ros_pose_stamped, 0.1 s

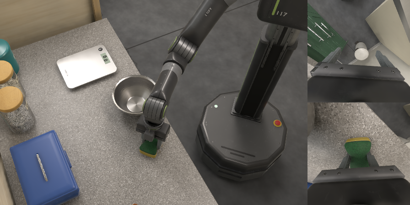R 588 -381 21, 12 -1 -99, 9 100 0, 48. L 642 236 91, 0 0 -100, 0 100 0, 110. Camera 1147 -198 1238, -51 -16 -85, -31 95 1
right_pose: {position: {x: 0.5882, y: -0.3808, z: 0.0208}, orientation: {x: 0.043, y: 0.997, z: -0.002, w: 0.060}}
right_gripper: {position: 0.0484}
left_pose: {position: {x: 0.6415, y: 0.2357, z: 0.0909}, orientation: {x: 0.000, y: -1.000, z: 0.000, w: 0.001}}
left_gripper: {position: 0.1100}

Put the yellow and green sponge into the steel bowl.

right_pose: {position: {x: 0.5867, y: -0.3909, z: 0.0194}, orientation: {x: 0.043, y: 0.997, z: -0.002, w: 0.060}}
right_gripper: {position: 0.0467}
left_pose: {position: {x: 0.6407, y: 0.2324, z: 0.0919}, orientation: {x: -0.001, y: -1.000, z: -0.001, w: 0.001}}
